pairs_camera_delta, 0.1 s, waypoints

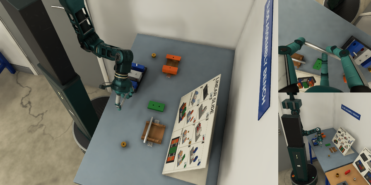R -73 22 1224, 8 52 85, 36 -81 47, 46, tips 0 -68 153, 11 7 154, -12 7 154. Base. Camera 1128, -6 -54 -84

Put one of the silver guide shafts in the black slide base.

position x=+11 y=+13 z=+2 rotation rx=+0.1 ry=-0.2 rz=+0.0 grip=-14 thumb thumb_x=+0 thumb_y=+1 thumb_z=+0 index index_x=-15 index_y=-8 index_z=-9 middle middle_x=+14 middle_y=-8 middle_z=-7 | base forward=+0 left=+0 turn_left=+0.0
